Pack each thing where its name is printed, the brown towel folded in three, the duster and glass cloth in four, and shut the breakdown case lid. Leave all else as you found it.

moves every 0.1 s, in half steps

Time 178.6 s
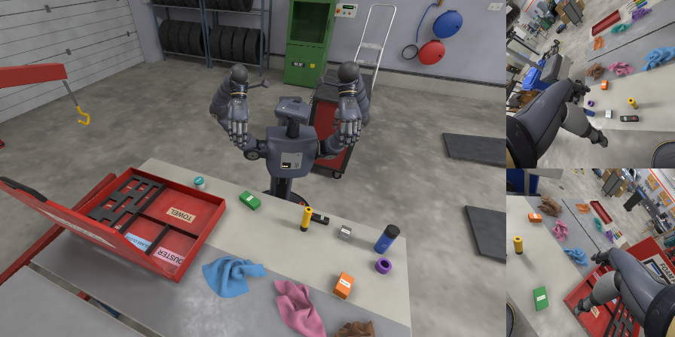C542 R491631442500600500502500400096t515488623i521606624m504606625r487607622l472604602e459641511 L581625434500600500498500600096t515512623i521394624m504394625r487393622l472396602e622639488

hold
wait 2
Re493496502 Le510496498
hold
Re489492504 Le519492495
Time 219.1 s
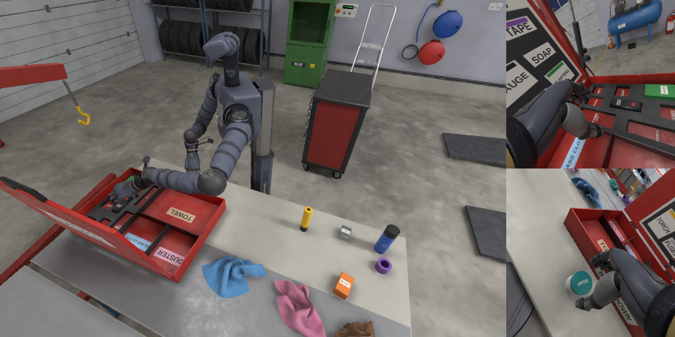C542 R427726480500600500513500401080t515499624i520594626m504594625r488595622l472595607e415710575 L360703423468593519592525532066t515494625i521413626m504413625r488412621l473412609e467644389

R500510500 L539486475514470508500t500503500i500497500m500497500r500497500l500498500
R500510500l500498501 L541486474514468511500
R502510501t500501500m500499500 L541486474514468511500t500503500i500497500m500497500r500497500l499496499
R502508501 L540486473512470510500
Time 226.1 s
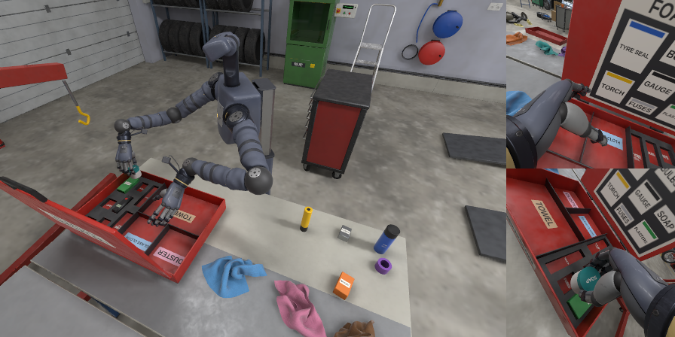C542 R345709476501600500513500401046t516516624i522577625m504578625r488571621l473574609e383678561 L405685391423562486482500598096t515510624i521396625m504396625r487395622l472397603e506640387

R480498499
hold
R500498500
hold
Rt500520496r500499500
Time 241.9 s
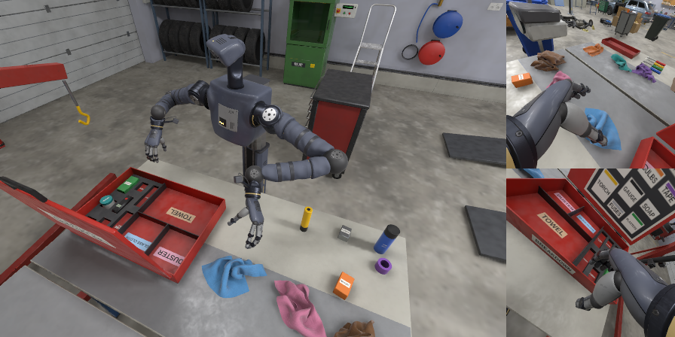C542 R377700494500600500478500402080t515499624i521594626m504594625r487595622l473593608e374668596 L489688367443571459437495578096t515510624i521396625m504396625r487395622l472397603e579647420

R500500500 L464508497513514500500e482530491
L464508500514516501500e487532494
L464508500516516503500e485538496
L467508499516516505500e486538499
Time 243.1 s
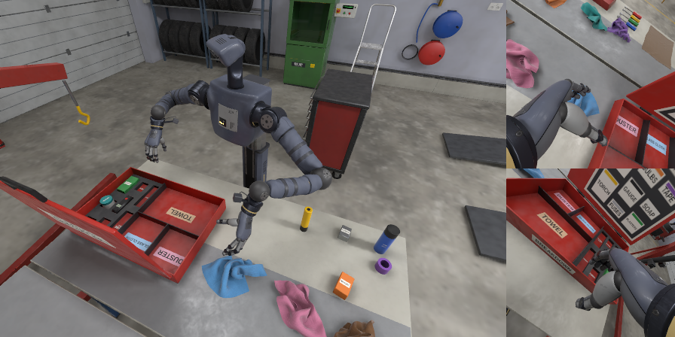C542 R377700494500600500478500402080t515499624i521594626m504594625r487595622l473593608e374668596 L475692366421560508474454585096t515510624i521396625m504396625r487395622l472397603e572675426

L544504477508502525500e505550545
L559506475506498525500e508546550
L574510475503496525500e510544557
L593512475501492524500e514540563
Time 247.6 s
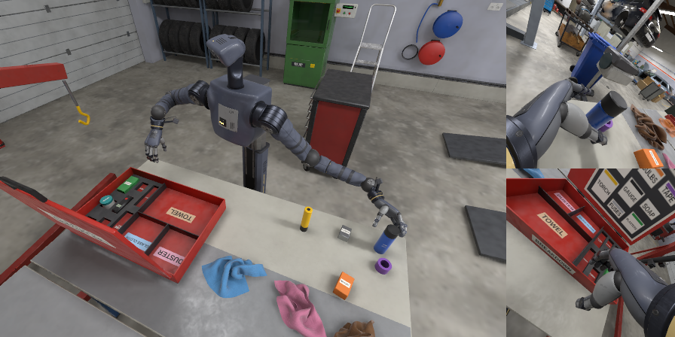C542 R378700494500600500478500402080t515499624i521594626m504594625r487595622l473593608e374668596 L648719393463531412408500539096t515509624i521398625m504396625r487396622l472397603e577698489

L490532474t500493502m500502500l500502501
L490526477t500495501i500501500m500503500r500503500l500501500
L491520480t500496500i500504500m500505500r500505500l500501501
L492514481i500505500r500505500l500503502
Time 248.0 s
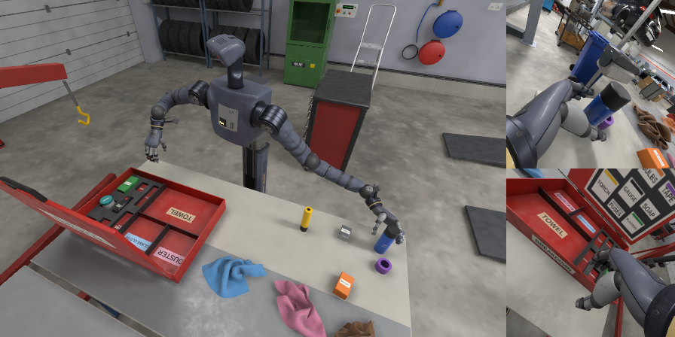C542 R378700494500600500478500402080t515499624i521594626m504594625r487595622l473593608e374668596 L646725388463531412408500539086t515503625i521402626m504402625r487401622l472399604e575700483

L494508482t500498499i500504500m500505500r500505500l500506503
L494506485t500497500i500504500m500505500r500505500l501507503
L496504492t500498500i500501500m500501500l500503501
L498504496t500494501i500503500m500501500l500501501
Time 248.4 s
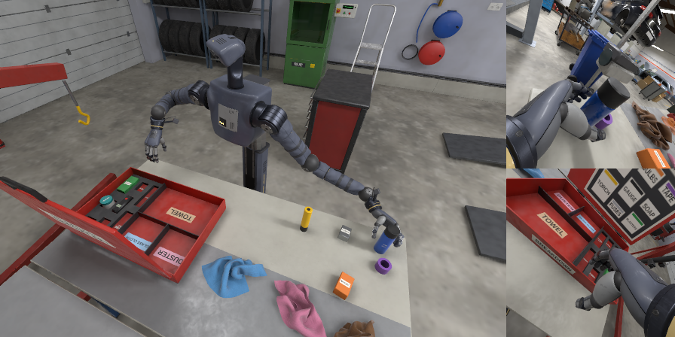C542 R377700494500600500478500402080t515499624i521594626m504594625r487595622l473593608e374668596 L645726385463532412408501539080t515501625i521406626m504406625r487407622l472405607e575701481

Lt500498500m500502500
Lt500495500i500503500
Lt500488500i500506501m500505500
Lt500499500i500502500m500501500
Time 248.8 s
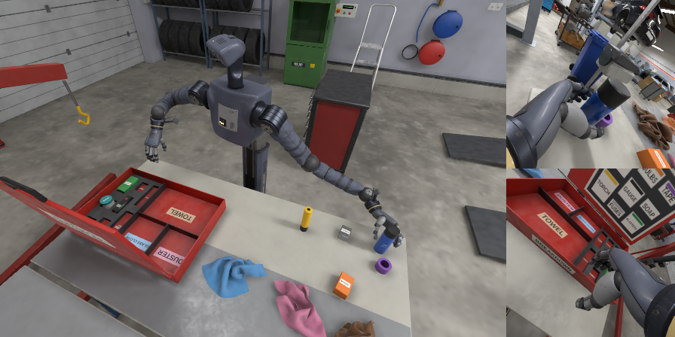C542 R377700494500600500478500402080t515499624i521594626m504594625r487595622l473593608e374668596 L645726385463532412408500539070t515494625i521410626m504409625r487407622l472406607e575701481

Lt500500499i500502500m500504500r500504500l500502501
Lt500499499i500501499m500505500r500505500
Lt500497500i500503500r500505500l500503501
Lt500495500i500504500m500505500r500505500l501504501
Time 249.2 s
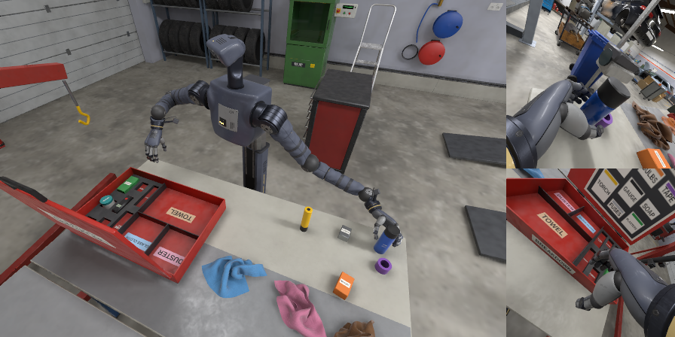C542 R377700494500600500478500402080t515499624i521594626m504594625r487595622l473593608e374668596 L645726385463532412408500539062t515491624i521413626m504414625r487412622l472409608e575701481

Lt500495500i500505500m500505500r500505500l500505501
Lm500505500r500505500l500507501
Lt500496500i500504500m500505500r500505500l500506500
Lt500496500i500505500m500505500r500505500l500504500
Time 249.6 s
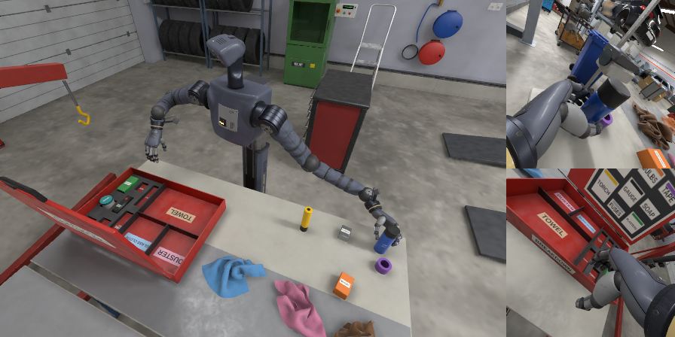C542 R377700494500600500478500402080t515499624i521594626m504594625r487595622l473593608e374668596 L645726385463532412408500539051t515486624i521418626m504421625r488419622l473417609e575701481

Li500505500m500505500r500505500l500504500
Lt500497500i500505500m500505500r500505500l500505500
Lt500501500i500505500m500501500r500505500
Li500505500r500505500l500504500
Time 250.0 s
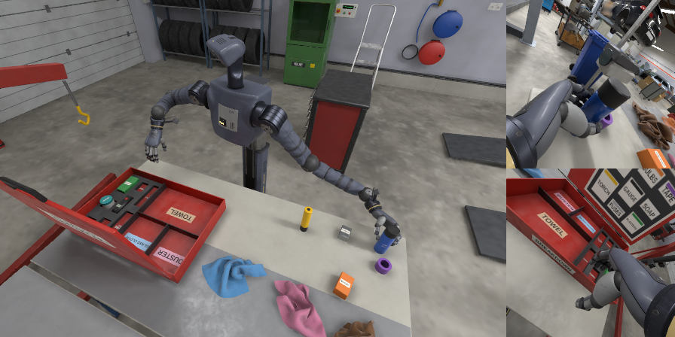C542 R378700494500600500478500402080t515499624i521594626m504594625r487595622l473593608e374668596 L645726385463532412408500539046t515485624i521424626m504423626r488425622l472422609e575701481

Lt500495499i500502499m500502499r500505500l500505500
Lt501483498i500507499m500505499
Lt502473494i500512497m500508498r500503499l500503500
Lt502471493i500514497m500508498r500504499
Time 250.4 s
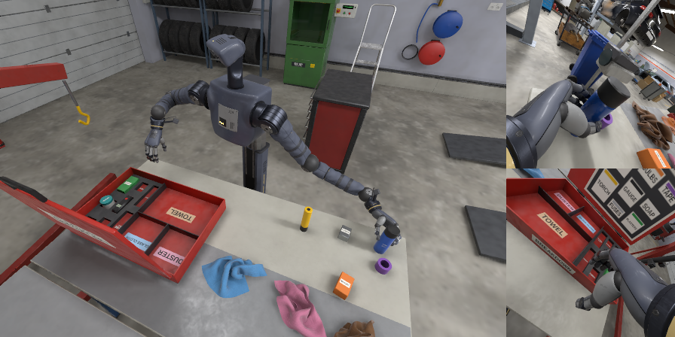C542 R377700494500600500478500402080t515499624i521594626m504594625r487595622l473593608e374668596 L645726385463532412408501539042t516482624i521426625m504424625r487427622l472427609e575701481

Lt502471493i500516497m500510498r500505499l500502500
hold
Lt501472493
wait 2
L500496500
L500490500
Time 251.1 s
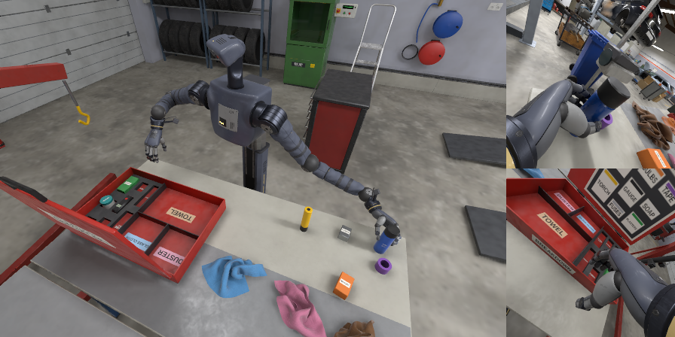C542 R378700494500600500478500402080t515499624i521594626m504594625r487595622l473593608e374668596 L645726385463532412408501539041t515482624i521427625m504425625r487428622l472428609e575701481

L500478500
L499464502
L496448502e515486533
R499500502500502500500 L495434503
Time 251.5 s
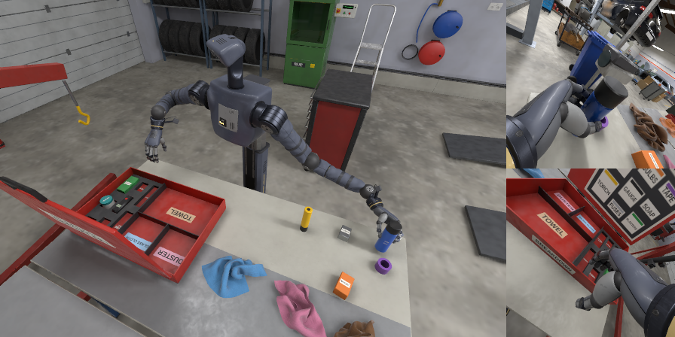C542 R378700494500600500478500402080t515499624i521594626m504594625r487595622l473593608e374668596 L645719385464532412408500539041t515482624i521427625m504425625r487428622l472428609e577699485

L492420504
L488410506500502500500
L479408504503504500500
L470410502503506500500
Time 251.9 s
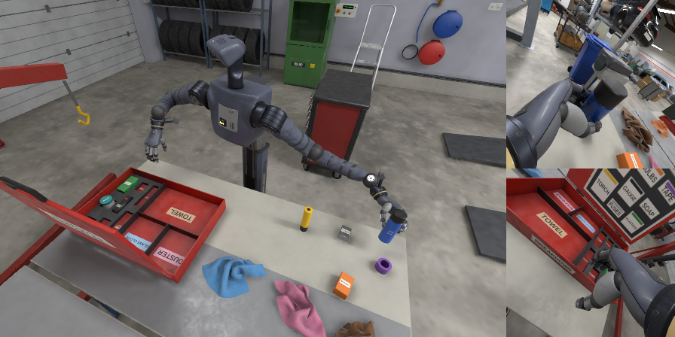C542 R378700494500600500477500403080t515499624i521594626m504594625r487595622l473593608e374668596 L642701386463533413408500540041t515482624i521427625m503425625r487428622l472428609e582692495

L459412500504510498500
L452416499507514498500e523460529
L453426498508514496500e516474513
L458438497505512497500e506492499
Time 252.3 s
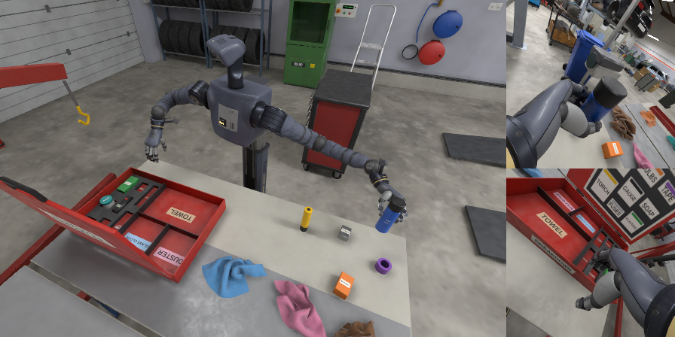C542 R378700494500600500477500403080t515499624i521594626m504594625r487595622l473593608e374668596 L632684386456538419412500547041t515482624i521427625m503425625r487428622l472428609e587684502

L471458497504508498500e501500493
L483474499503504500500e501504493
hold
hold
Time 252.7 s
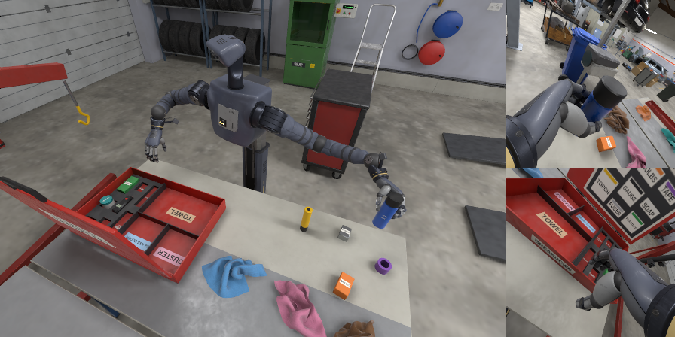C542 R378700494500600500477500403080t515499624i521594626m504594625r487595622l473593608e374669596 L627678386453540421414499551041t515482624i522427625m503425625r487428622l472428609e587684501

hold
L499498502
hold
B500500494
L500498500 B500500483
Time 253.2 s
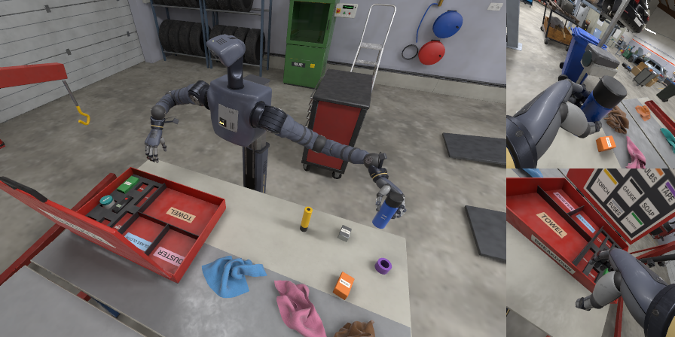C542 R377700495500600500477500403080t515499624i521594626m504594625r487595622l473593608e375668596 L627678385453540421414499551041t515482624i522427625m503425625r487428622l472428609e587684500

B500500469
L497496497 B500500457
R497500503 B500500447
L496498499 B500500438
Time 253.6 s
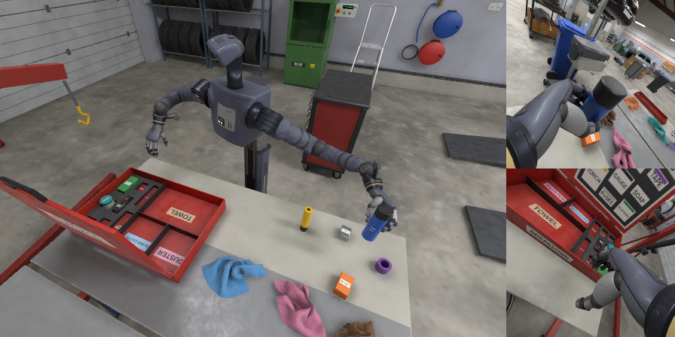C542 R374700508500600500465500406080t515499624i521594626m504594625r487595622l473593608e384669610 L608678369444540428421499561041t515482624i522427625m503425625r487428622l472428609e583684488

B500500431
L499498502500502500500 B500500427
L499498502 B500500425
B500500424
